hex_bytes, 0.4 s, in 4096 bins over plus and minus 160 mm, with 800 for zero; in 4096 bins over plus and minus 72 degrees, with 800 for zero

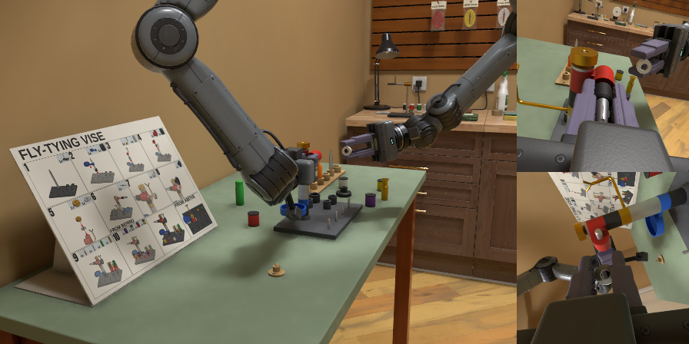R 209 249 1196, -93 12 -35, 16 99 -7, 21. L 107 257 1123, 43 0 90, 90 0 -43, 19. Base. Camera 424, -1 24 97, 100 3 0

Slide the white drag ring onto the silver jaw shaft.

800800800800800800D6B806800819800800800FFF800800800
